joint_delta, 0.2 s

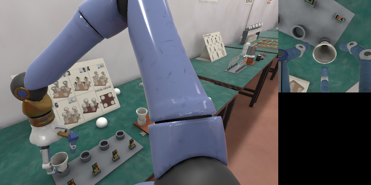R joints -149 -41 -119 116 -47 52 -34, 449 113 83, 0 0 -100, 0 100 0, 71, tips 0 -44 147, 38 22 147, -38 22 147. Torso joints 497. Base. Camera 24 125 491, 68 -57 -47, -65 -76 -2

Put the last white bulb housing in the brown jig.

R503493504502489498508501t500500500i500500500m500500500 B500500500
